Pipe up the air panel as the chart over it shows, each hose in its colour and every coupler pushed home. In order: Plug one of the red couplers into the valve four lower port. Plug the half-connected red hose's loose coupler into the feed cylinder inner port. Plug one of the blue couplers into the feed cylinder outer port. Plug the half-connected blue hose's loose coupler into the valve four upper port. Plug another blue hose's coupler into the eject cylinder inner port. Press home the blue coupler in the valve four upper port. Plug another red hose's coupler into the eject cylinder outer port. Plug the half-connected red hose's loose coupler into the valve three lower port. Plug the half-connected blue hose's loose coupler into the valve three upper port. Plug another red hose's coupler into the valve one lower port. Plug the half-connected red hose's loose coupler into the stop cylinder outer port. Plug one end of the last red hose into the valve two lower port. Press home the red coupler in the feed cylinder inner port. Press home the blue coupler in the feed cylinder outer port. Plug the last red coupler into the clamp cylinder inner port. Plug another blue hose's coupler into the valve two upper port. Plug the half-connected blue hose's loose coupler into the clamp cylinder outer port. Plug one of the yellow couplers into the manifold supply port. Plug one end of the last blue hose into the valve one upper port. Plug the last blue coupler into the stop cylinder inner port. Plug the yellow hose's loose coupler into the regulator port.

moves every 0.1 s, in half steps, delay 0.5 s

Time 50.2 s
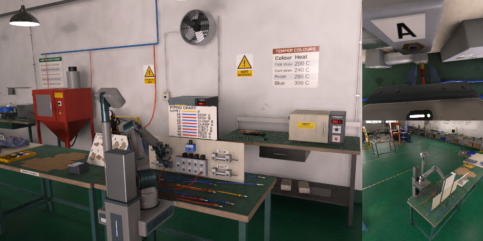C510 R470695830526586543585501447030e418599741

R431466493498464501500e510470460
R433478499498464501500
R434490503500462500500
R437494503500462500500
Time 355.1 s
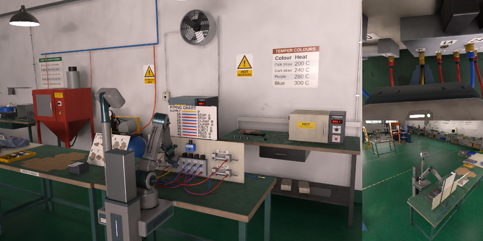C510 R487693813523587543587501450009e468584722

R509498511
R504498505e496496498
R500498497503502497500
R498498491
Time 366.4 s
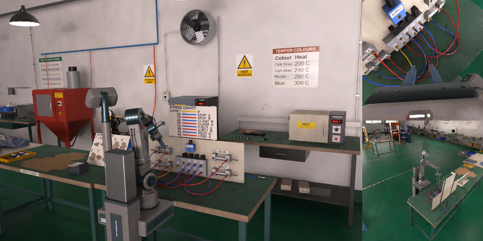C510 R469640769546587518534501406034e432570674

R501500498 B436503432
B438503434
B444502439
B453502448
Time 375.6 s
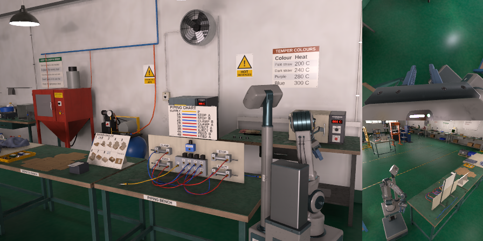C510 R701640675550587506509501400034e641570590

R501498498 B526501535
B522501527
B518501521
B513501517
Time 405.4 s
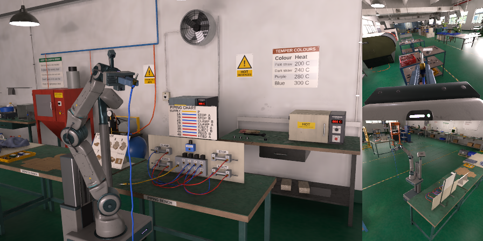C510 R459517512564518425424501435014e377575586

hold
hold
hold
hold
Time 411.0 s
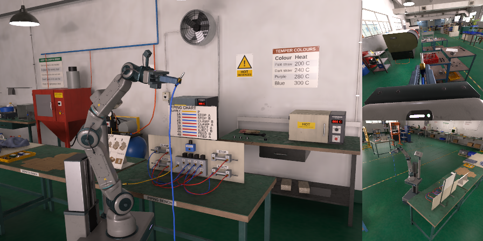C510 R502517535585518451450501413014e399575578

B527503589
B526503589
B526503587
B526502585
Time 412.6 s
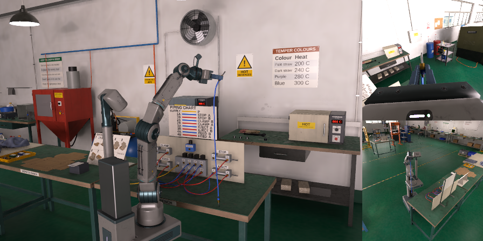C510 R555518654589518541542501409014e461575594

B508501525
B505501518
R500500497 B503501511
B503501506
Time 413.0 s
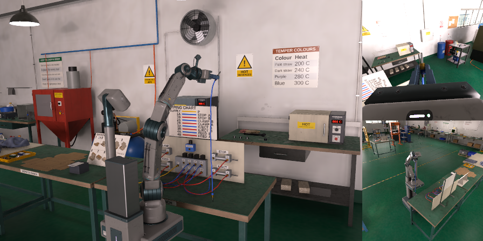C510 R553517675582518555555501417014e469575602

R502500499 B512501502
B527501500
B541501497
B546500492
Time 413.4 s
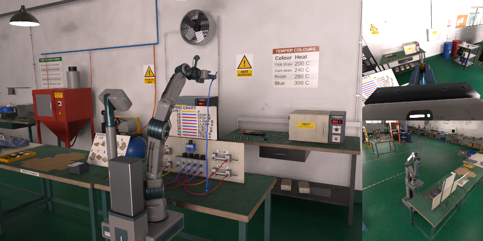C510 R550517686578518561561501421014e472575606

B540500492
B525500493
hold
hold
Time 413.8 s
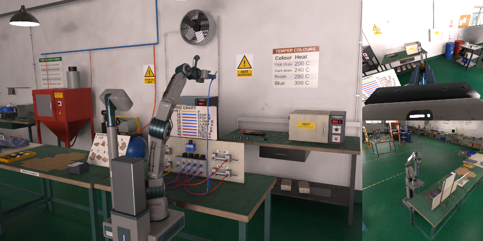C510 R551517691576517563563501423014e475575611

hold
hold
hold
hold
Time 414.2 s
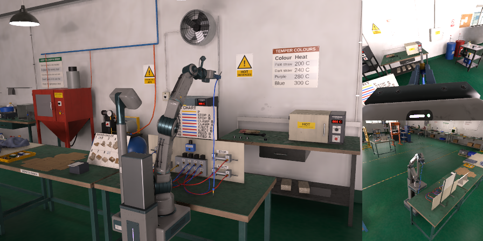C510 R560518707577518562563501422014e483575625

hold
hold
hold
hold
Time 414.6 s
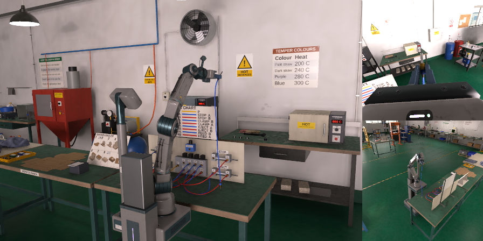C510 R560517705577518561562501422014e483575625

hold
hold
hold
hold
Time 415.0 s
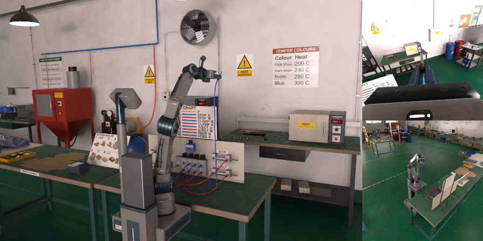C510 R560517705577518561562501422014e483575625

hold
hold
hold
hold
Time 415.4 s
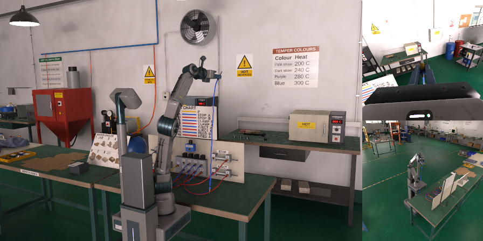C510 R560517705577518561562501422014e483575625

hold
hold
hold
hold
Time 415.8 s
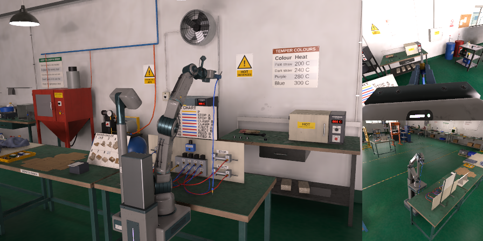C510 R560517705577518561562501422014e483575625

hold
hold
hold
hold
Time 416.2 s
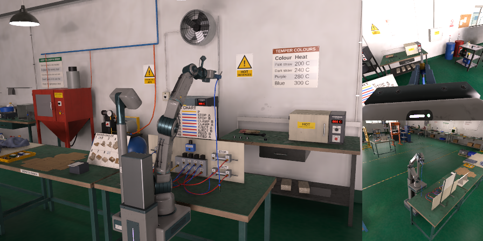C510 R560517705577518561562501422014e483575625

hold
hold
hold
hold
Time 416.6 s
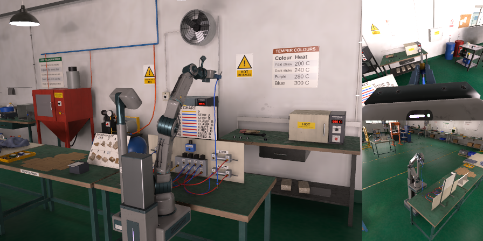C510 R560517705577518561562501422014e483575625

hold
hold
hold
hold
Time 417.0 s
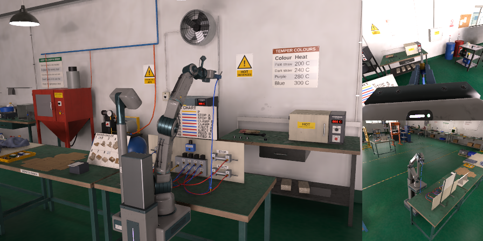C510 R560517705577518561562501422014e483575625

hold
hold
hold
hold
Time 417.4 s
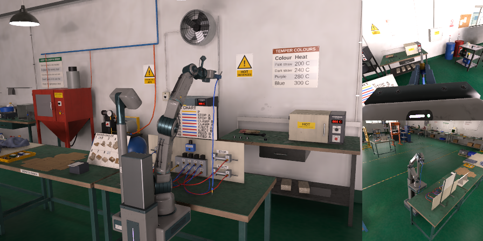C510 R560517705577518561562501422014e483575625

hold
hold
hold
hold
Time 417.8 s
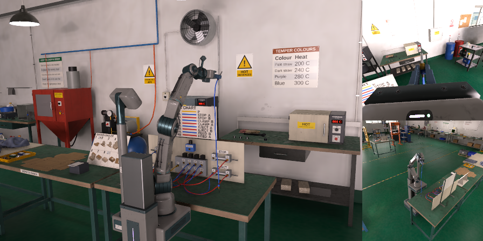C510 R560517705577518561562501422014e483575625

hold
hold
hold
hold
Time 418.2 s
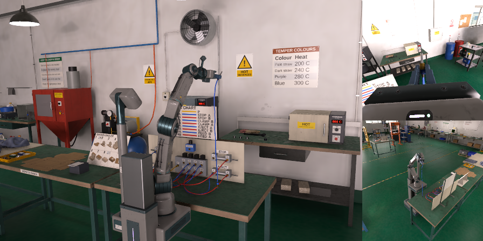C510 R560517705577518561562501422014e483575625

hold
hold
hold
hold
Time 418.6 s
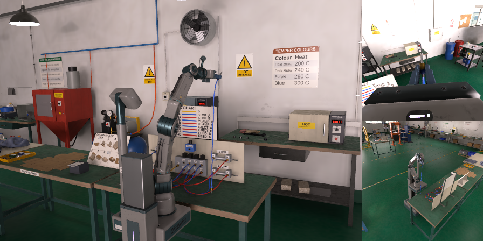C510 R560517705577518561562501422014e483575625

hold
hold
hold
hold
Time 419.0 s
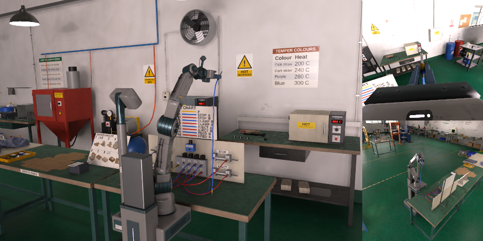C510 R560517705577518561562501422014e483575625

hold
hold
hold
hold
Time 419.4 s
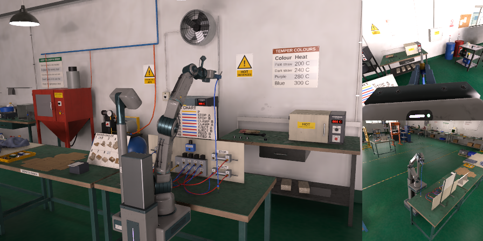C510 R560517705577518561562501422014e483575625

hold
hold
hold
hold
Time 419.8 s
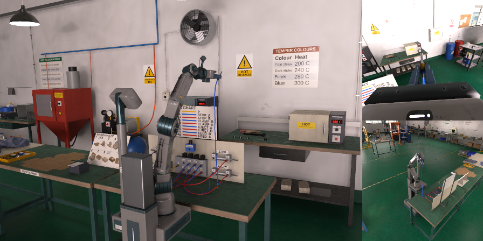C510 R560517705577518561562501422014e483575625

hold
hold
hold
hold
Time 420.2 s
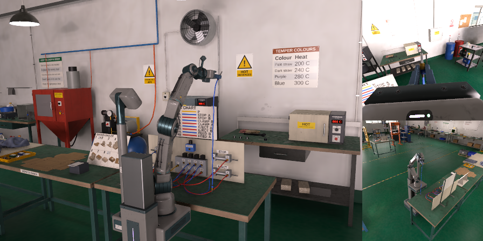C510 R560517705577518561562501422014e483575625

hold
hold
hold
hold
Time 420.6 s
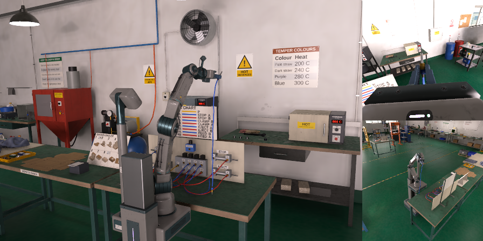C510 R560517705577518561562501422014e483575625

hold
hold
hold
hold
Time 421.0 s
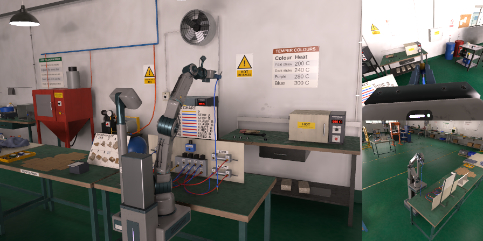C510 R560517705577518561562501422014e483575625

hold
hold
hold
hold
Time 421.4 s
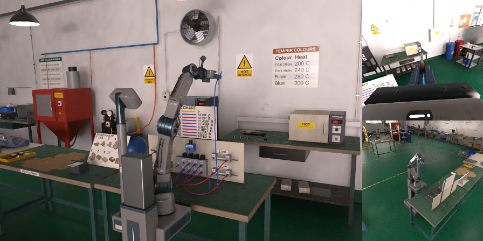C510 R560517705577518561562501422014e483575625

hold
hold
hold
hold
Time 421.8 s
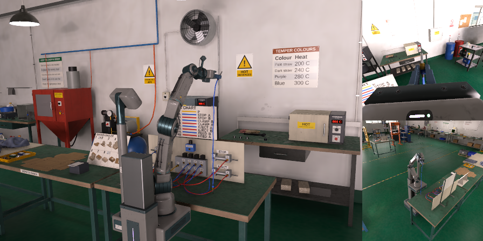C510 R560517705577518561562501422014e483575625

hold
hold
hold
hold
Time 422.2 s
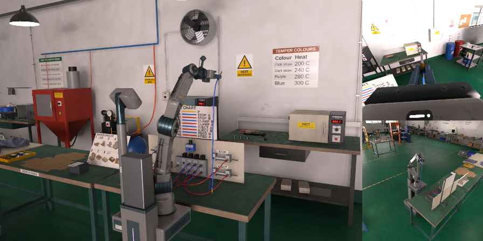C510 R560517705577518561562501422014e483575625

hold
hold
hold
hold
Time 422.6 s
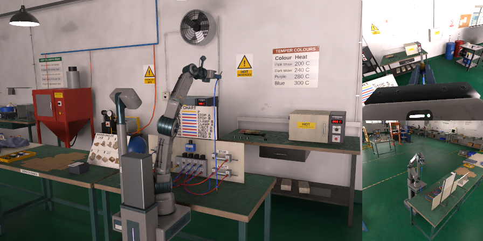C510 R560517705577518561562501422014e483575625

hold
hold
hold
hold
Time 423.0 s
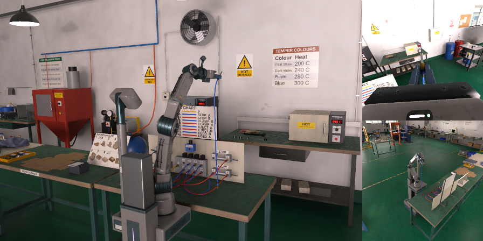C510 R560517705577518561562501422014e483575625

hold
hold
hold
hold
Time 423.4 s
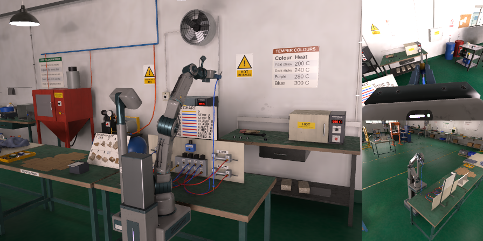C510 R560517705577518561562501422014e483575625

hold
hold
hold
hold
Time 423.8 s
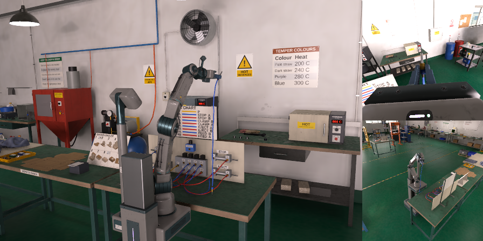C510 R560517705577518561562501422014e483575625

hold
hold
hold
hold
